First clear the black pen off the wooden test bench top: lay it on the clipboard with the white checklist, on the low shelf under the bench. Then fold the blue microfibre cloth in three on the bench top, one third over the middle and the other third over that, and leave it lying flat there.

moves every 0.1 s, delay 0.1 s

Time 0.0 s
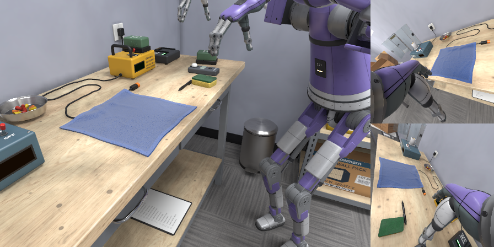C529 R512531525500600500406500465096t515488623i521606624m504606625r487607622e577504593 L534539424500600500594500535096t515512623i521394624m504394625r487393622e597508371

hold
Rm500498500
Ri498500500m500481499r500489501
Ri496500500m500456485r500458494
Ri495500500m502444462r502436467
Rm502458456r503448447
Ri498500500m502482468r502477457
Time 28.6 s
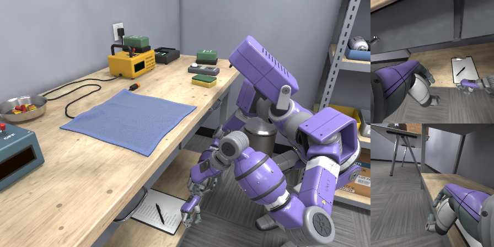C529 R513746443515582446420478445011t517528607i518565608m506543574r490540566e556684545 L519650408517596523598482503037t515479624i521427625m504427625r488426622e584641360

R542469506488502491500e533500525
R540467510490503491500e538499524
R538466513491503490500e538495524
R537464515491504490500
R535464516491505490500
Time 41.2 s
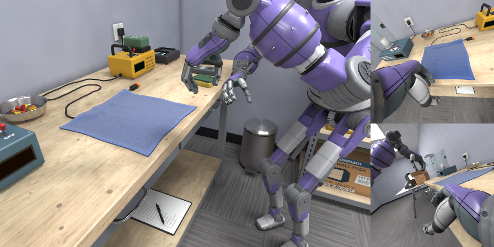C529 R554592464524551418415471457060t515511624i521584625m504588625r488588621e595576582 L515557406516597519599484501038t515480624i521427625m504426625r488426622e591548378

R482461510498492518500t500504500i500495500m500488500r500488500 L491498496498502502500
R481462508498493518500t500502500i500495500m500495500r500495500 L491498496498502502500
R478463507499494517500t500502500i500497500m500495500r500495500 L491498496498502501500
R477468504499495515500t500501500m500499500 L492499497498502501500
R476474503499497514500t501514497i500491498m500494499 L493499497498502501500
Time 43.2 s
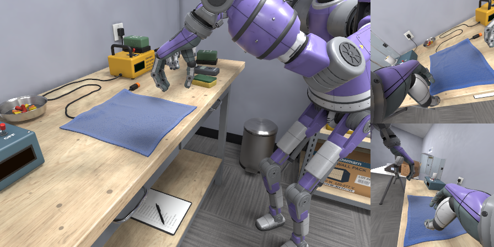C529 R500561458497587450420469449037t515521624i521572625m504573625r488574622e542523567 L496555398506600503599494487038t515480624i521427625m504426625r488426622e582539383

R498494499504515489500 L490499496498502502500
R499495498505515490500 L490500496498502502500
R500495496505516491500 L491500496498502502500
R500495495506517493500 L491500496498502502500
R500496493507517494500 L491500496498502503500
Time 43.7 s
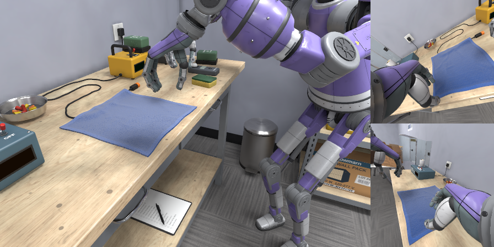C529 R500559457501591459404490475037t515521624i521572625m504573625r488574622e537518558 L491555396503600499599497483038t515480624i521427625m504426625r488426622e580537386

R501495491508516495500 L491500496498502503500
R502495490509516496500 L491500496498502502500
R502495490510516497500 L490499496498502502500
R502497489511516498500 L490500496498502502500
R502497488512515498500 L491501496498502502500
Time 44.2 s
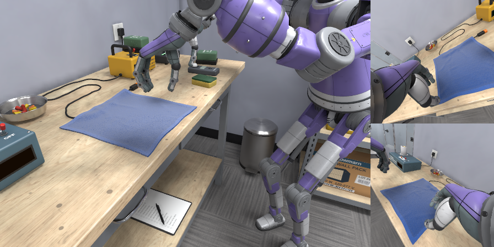C529 R500557453498596472400498501037t515521624i521572625m504573625r488574622e533512544 L486554394499600496598500480038t515480624i521427625m504426625r488426622e578535388

R502496487513515498500 L491501496498502502500
R502496486513515498500 L491500496498502503500
R502497488511513499500 L492500496498502502500
R502498489510510499500 L493500497498501502500
R501498492508507499500 L494500498
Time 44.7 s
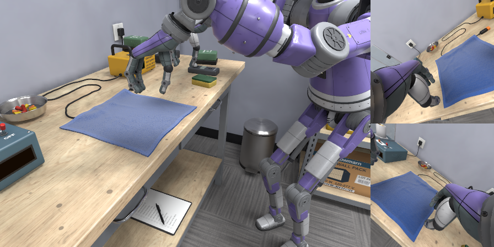C529 R501555448496600493403498526037t515521624i521572625m504573625r488574622e532506522 L482555391495600492597503476038t515480624i521427625m504426625r488426622e576533390

R501498494506505499500 L495500499499501501500
R501499497503503499500
hold
hold
hold
R500502500 L500502500
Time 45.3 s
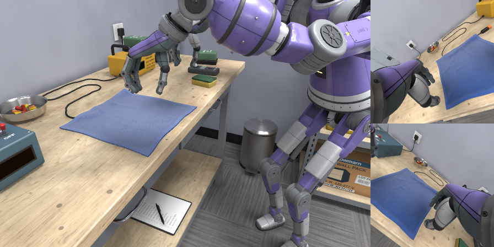C529 R502555446498600501405498532037t515521624i521572625m504573625r488574622e533505513 L480555391494599491597504475038t515480624i521427625m504426625r488426622e575532392

R499508500e499505500 L500509500e499510500
R499517500e497515500 L500517500e497522501
R499524500501500499500e495525500 L500526500500500499500e496531501
R500527500e494529500 L499528500e496534501
R500525500500500500500e495528500 L500526500e496533501
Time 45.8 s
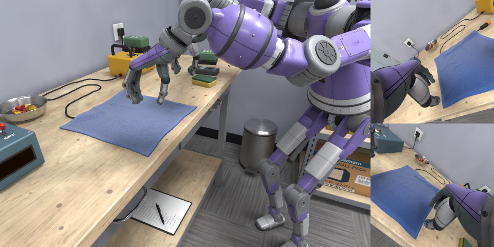C529 R501563446499600502405498532037t515521624i521572625m504573625r488574622e531510513 L480563391495599491597503475038t515480624i521427625m504426625r488426622e574540392

R500522500e495525501 L500522500e497530500
R500519500e496523501 L500518500e497526499
R501521500e496524500 L500520500e497527500
R500521500e496525500 L500520500e497528500
R500522500e496525500 L500521500e497528500
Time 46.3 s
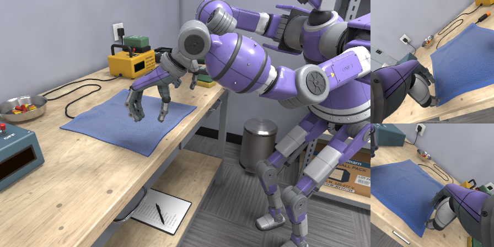C529 R501574446498600501405498532037t515521624i521572625m504573625r488574622e529524513 L480575391495599491597503475038t515480624i521427625m504426625r488426622e573556392

R500519500500500501500e496523500 L500518500500500501500e497527501
R500513500e497519500 L500513500e496523501
Re498510500 Le496512502
L500500500
hold
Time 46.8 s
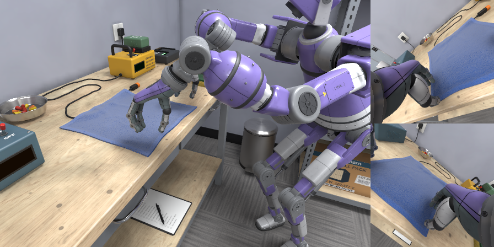C529 R501581446497600501405497532037t515521624i521572625m504573625r488574622e527534513 L480581391493599491597504475038t515480624i521427625m504426625r488426622e571567393

hold
L500502500
R500502500 L499502500
R500508499e501497498 L496507499501501500500
R500515498500501500500e501497497 L492513497501503499500
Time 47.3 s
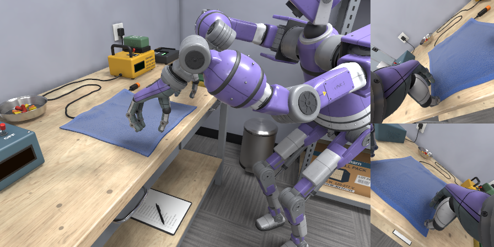C529 R501582446498600501405497532037t515521624i521572625m504573625r488574622e527534513 L480582391494599492597504475038t515480624i521427625m504426625r488426622e571567393

R499520497e500502496 L488520495502503499500
R499522496499501500500 L487522495502503499500
R499521498 L491522497
R499516499 L495515498501502500500
R500511500 L498511499
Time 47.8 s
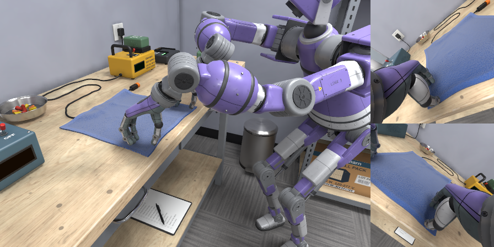C529 R501591444498600501406498533037t515521624i521572625m504573625r488574622e527536511 L475591389495600494596503471038t515480624i521427625m504426625r488426622e569564396

R500507500 L499507500
hold
L500504500
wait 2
Rt500505500i500495500m500496500r500495500 Lt500496500i500505500m500505500r500505500
R500504500 L500505500
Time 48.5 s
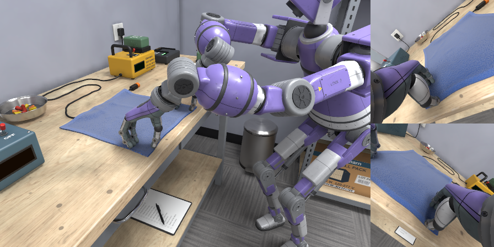C529 R501593444498600500406498533037t515521624i521573626m504573625r488574622e527537511 L475593389495600495595503470038t515480624i521427625m504426625r488426622e568565396

Ri500494500m500496500r500495500 Li500505500m500505500r500505500
Rt500504500i500494500m500496500r500495500 Lt501496500i500505500m500505500r500505500
Rt500504500i500494500m500496500r500495500 L499505499t501496500i500505500m500505500r500505500
R499505500t500504500i500494500m500496501r500495500 L499506499t501496500i500505500m500505500r500505500
Rt500505500i500493500m500496501r500495500 Lt501495500i500505500m500505500r500505500
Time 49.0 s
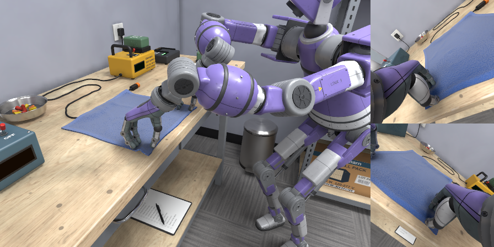C529 R501593444498600500406498533026t515525624i521565626m504567625r488565622e527537511 L475593389495600495595503470028t514477624i521434626m504434626r488435622e568565396

R499504500t500505500i500493499m500495500r500495500 Li500506500m500505500r500505500
Rt500506500i500492499m500495500r500495500 Lt501495500i500506500m500506500r500505500
R499505500t500506500i500493500m500495500r500495500 Lt501494500i500506500m500506500r500505500
Rt500506500i500494500m500495500r500495500 L500505500i500506500m500506500r500505500
Rt500507500i500493500m500495500r500495500 Lt500494500i500506500m500506500r500505500
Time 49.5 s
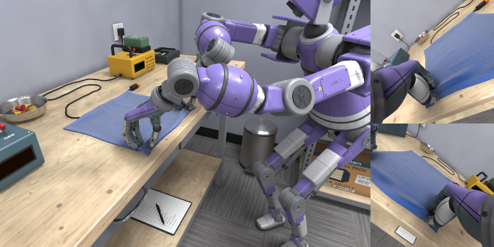C529 R501593444497600500406498533011t515530625i521555626m504558625r488557622e527537511 L475593389495600495595504470014t515472625i521443626m504443626r488443622e568565396

Rt500507499i500492498m500495500r500495500 Lt500494500i500507500m500506500r500505500
R499504501t500508499m500495500r500495500 L500506499t500494500i500507499m500506499r500506500
Rt500503499m500495500r500495500 Lt500493500i500507498m500506499r500506500
Rm500494500r500495500 Lt500493499i500506498m500505499r500505500
Rt500502499i500496499m500494499 Lt501488497i499507498m500503499
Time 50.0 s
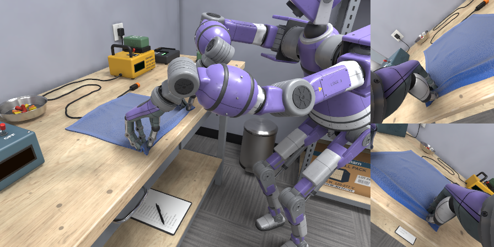C529 R501593444498600500406498533004t515533625i521551626m504553626r488550622e527537511 L475593389494600495595504470004t515468625i521449626m504450626r488451622e569565396

R499505500t500504499i500498499m500498499 Lt503471488i498517492m501508495
Rt502521493i499490496m500495497 Lt506457477i497526486m501513492
Rt504538483i497481490m501491494 Lt507453473i497528484m501514491
Rt507548473i497475486m501487492 L499505499
Lt507455474
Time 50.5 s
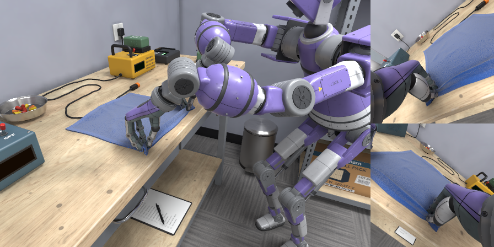C529 R501593444497600500406498533000t515534625i522549625m505550625r488547622e527537511 L475593389495600495595504470000t515466625i521450626m505450625r488453622e569565396

R499504500 Lm500515492
Rm500487493 Lt507455474
Rt507545474
Ri497472485m500486493 Li496529484
hold
R501502501m500486492 L502504499t507454473m501515491
R504499501t507546473 L505501499m501516491
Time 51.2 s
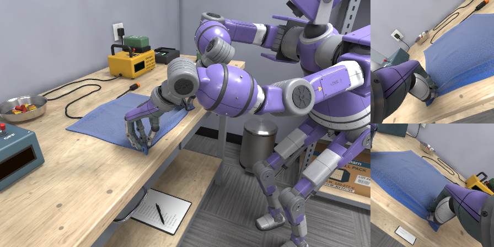C529 R501593444497600500406497533000t515535624i521550625m505550625r488547622e527537511 L475593389495600495595504470000t515466625i521451625m505451626r488453622e568565396

R510497503500500499500 L511499501500501499500
R516496507499500498500 L517497506500501498500t507453473
R520495513498499497500m501486492e501487516 L522497512501502498500
R523496518498498496500e501486522 L525497518501503498500
R525498522498498496500e501490524 L527498521502504497500
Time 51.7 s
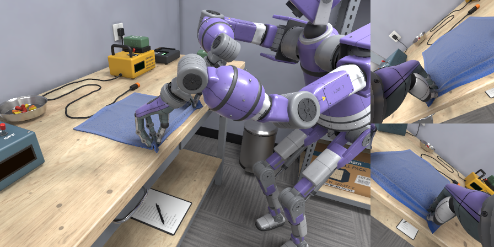C529 R509591449501600498405502532000t515535624i521550625m503550625r488547622e527533517 L484591393497600496594502467000t515466625i521451625m503452626r488453622e573574392

R526499522497498495500 L527499522502504496500
R526500520497498495500 L528500520502504496500
R527500517498498495500 L530499517501504497500
R528500512498499495500 L532500511501504497500
R526500505498499496500 L528500503501503497500
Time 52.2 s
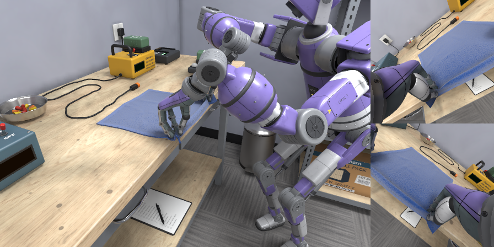C529 R522591458508599494405509529000t515535624i521550625m503549625r488547622e527533526 L497591402501600497592498461000t515466625i521451625m503452626r488453622e578582390

R522500500499499497500 L523500499502503497500
R516500497499499498500e501494496 L517500497
R509500497e502491496 L510500497
R504500498500500499500 L505500498500500499500
hold
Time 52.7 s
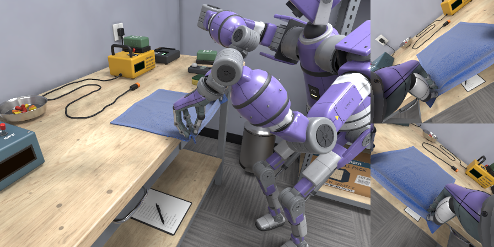C529 R531590458511599491405513527000t515535624i521550625m503549625r488547622e528531527 L506591402504600499591496458000t515466625i521451625m503452626r488453622e583586387

hold
hold
R498493502500500499500 L497493501
R494485503 L494485503499500499500
R489476506499501498500 L489476506498500498500
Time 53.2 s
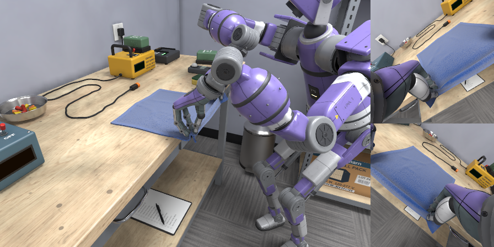C529 R531589458513599492405515527000t515535624i521550625m503549625r488547622e528530527 L506589402504600499591496458000t515466625i521451625m503452626r488453622e583585387

R484472508498502497500 L485472508497500498500
R477477512498503497500 L478475512496500497500
R472486515498503497500 L473484515496501497500e478466515
R471503516498502497500 L471500516496501497500e485471511
R474516514498502497500 L473514514497500498500e490481509
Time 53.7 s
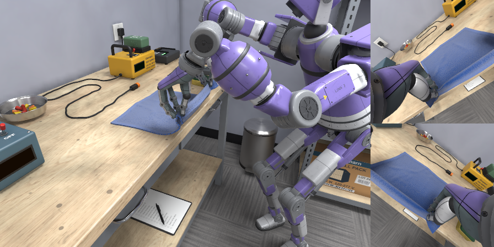C529 R520578463517598488407520531000t515535624i521550625m503549625r488547622e530528536 L496578408510599493590488458000t515466625i521451625m503452626r488453622e572571392

R480523510 L479522510498500499500e493493509
R485523507499501499500 L484523507499500499500
R490519505 L490519505499500500500
R494515504 L494515504
R497507502 L497508502
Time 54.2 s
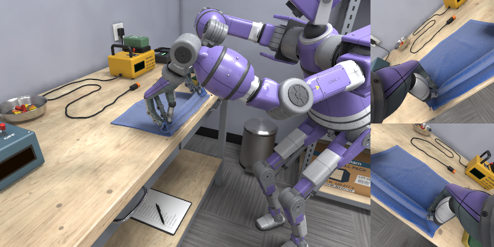C529 R511589468520597486408523532000t515535624i521550625m503549625r488547622e529535542 L487588412512599490590485459000t515466625i521451625m503452626r488453622e568566397

hold
hold
hold
R499500500t506542477i497477487m502490494r499502500 L499500500t506457477i497523487m502511493r500498500
Rt503522491i499494496m501503498r499512501 L498500501499500500500t502478491i499504497m501496498r500492500
R498500501t501496499i500515500m500517501r499521501 L498500501499500501500t500505499i500483501m500476502r498473502
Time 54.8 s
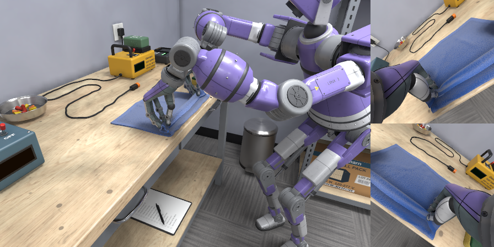C529 R511590468520597486408523532000t515536624i522551626m505551625r487550622e529536542 L486590412512599490590485459000t515465625i521450626m503451625r488451622e568567398

R497500502t500485500i499522500m499521501r500525501 L497500502499501501500t500516500i500478501m501476500r499474500
R496500502501501501500t500480501i499522499m499519500r501515499 L497500501499501501500t500521500i499477499m501479499r500481499
R497500501t500485501i500513500r501507499 L497499502499500501500t500515501i500485499
R497499501t500495500i500504500m500504500 L497500501499500502500t500505500i500495499m500497500
R496500502500500501500i500499500 L496500502499501502500
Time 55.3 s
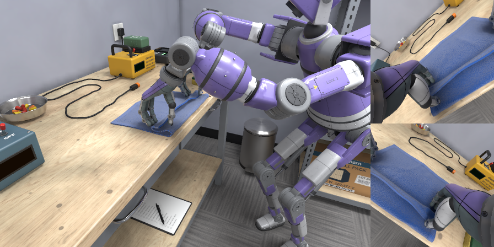C529 R509590469519597487408522533039t515520624i521575625m504574625r488573622e529536542 L484589413510599488590486459043t515483624i521424625m504424625r487425622e568566399

R494500503501500502500t500501500i500498500m500499500 L494500503498501503500t500499500
R492500504502500502500 L492500504498501503500
R490499504502500502500 L491500506497501504500
R488499505502500503500 L488500507496501505500
R486500506502500504500 L486500508496502506500
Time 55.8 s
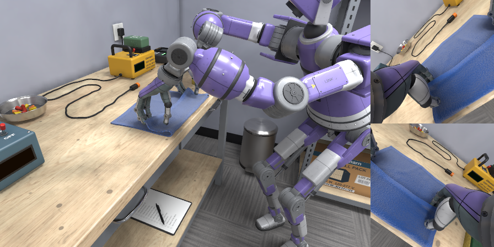C529 R505590471516598489407518533038t515520624i521573625m504573625r488573622e529536543 L481589415504599484590490457042t515482624i521425625m504425626r487424622e567566400

R484500507502500504500 L484500508495502507500
R482499508503500504500 L483500509495502508500
R481499509503501505500 L482499510495502508500
R480497510503501505500 L480497510495502509500
R478494511503501505500 L479494511494502509500
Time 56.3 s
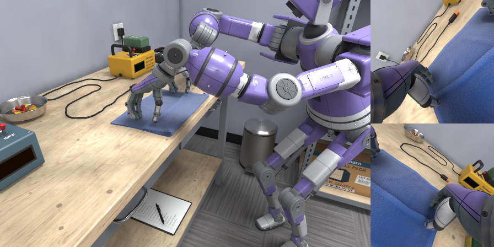C529 R496589475508599493407510534038t515520624i521573625m504573625r488573622e530536544 L471589419491597476589497455042t515482624i521425625m504425626r487424622e565565405

R475488513504500505500e503492504 L475489511494501510500
R472484516504500506500 L471486514494501510500e491479521
R473486516503501505500 L472488513495501508500e492474524
R477492513502501503500 L476493511496501506500e493474526
R482497509502500502500 L481498508498501504500e494477528
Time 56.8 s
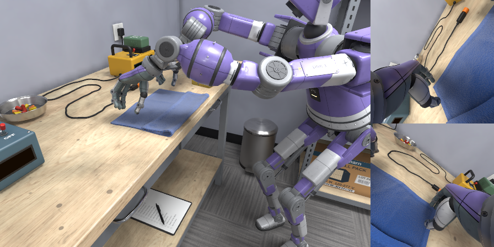C529 R483583482500600499407500536038t515520624i521573625m504573625r488573622e531533545 L458584425476591467588506453042t515482624i521425625m504425626r487424622e561557415

R487500507 L487499505e497481527
L494500503499500501500e499489516
R498500501 L498500501e501496506
hold
hold
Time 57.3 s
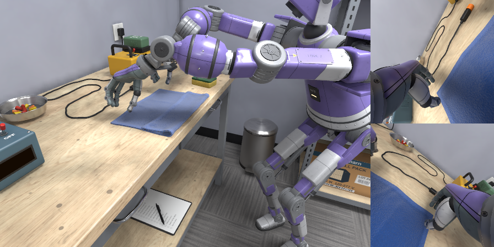C529 R478583484498600501406498535038t515520624i521573625m504573625r488573622e531533546 L453583427473590465588507452042t515482624i521425625m504425626r487424622e559549425

R500501500
hold
R499503498 L500502500501500500500
R498508495 L501508499501499500500
R497514493500501501500 L502514499501499500500
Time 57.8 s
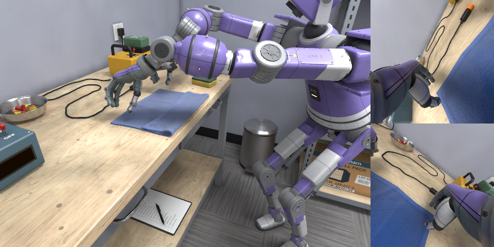C529 R478584484498600501406498535038t515520624i521573625m504573625r488573622e531533545 L453584427473590465588508452042t515482624i521425625m504425626r487424622e559549425

R497518492 L502519499501499500500e501513486
R498518494 L501518499
R499515496 L501515499
R499511499 L501510501501500499500
R499507500 L501506500
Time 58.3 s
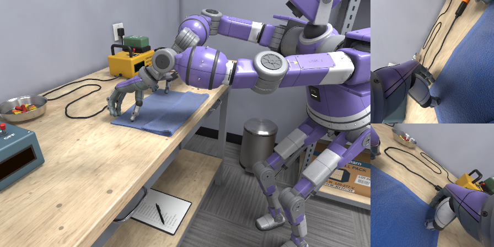C529 R477592481498600501407498536038t515520624i521573625m504573625r488573622e529537542 L454592426474590466588508454042t515482624i521425625m504425626r487424622e560555420

R500504500 L500504500
R500503500
hold
Lt502500500
Rt500501500
Rt500504500i500495500m500496500r500494500 Lt502496500i500504500m500506499r500505500
R500504500 L500504499
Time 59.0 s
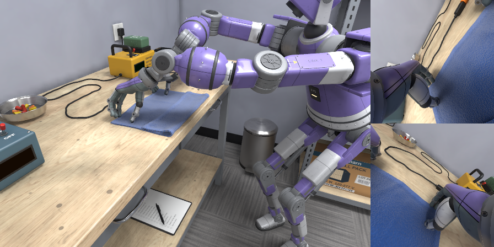C529 R477593481497600500407497536037t515521624i521573625m504573625r488573622e529537542 L454593426474591466588508453041t513481624i521425625m504425626r487424622e560555421

Rt500504500i500495500m500496500r500494500 Li500504500m500505500r500505500
R499504501t500505500i500495500m500496500r500494500 L499504499t502496500i500504500m500504500r500505500
R499505501i500495500m500496500r500494500 L499505500i500504500m500504500r500505500
Rt500505500i500495500m500496500r500494500 L499505500t502496500i500504500m500505500r500505500
Rt500505500i500495500m500496500r500494500 Lt502496500i500505500m500504500r500505500
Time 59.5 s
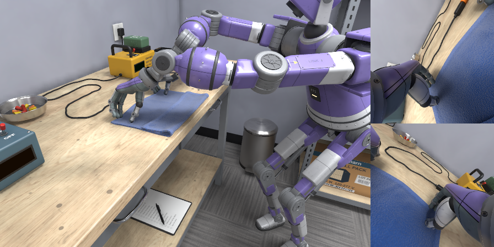C529 R477593481497600500407497536028t515523624i521565625m504567625r488564622e529537542 L454593426474591466588508453032t513479624i521430625m504433625r487432622e560556420

Rt501506500i500495500m500496500r500494500 Lt502495500m500504500r500505500
Rt501506500i500494500m500496500r500494500 Li500505500m500505500r500505500
Rt501507500i500494500m500496501r500494500 L499506499t502495500i500505500r500505500
Rt500507500i500494500m500496501r500494499 Lt502495500i500506500m500505500r500505500
Rt500508499i500494499m500495500r500494499 Lt502495500i500506500m500505500r500505500
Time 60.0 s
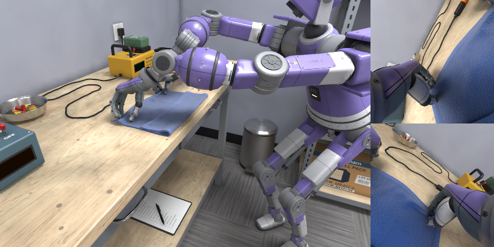C529 R477593481497600500407498536017t515528625i521558626m504561625r488555622e529537542 L454593427474590466588508453023t513475624i521434626m504440625r487440622e560556420

Rt500508499i500493499m500494499r500494500 Lt502495500i500507499m500505500r500506500
Rt500508499i500494499m500494499 Lt501495500i501502499m500505500r500506500
Ri500495499m500495500 L500505498t501495500m500505500r500506500
Rt500501500i500494499m500496501 Lt501495500m500505500r501506500
Rm500495500 L499506499t501494500m500505500
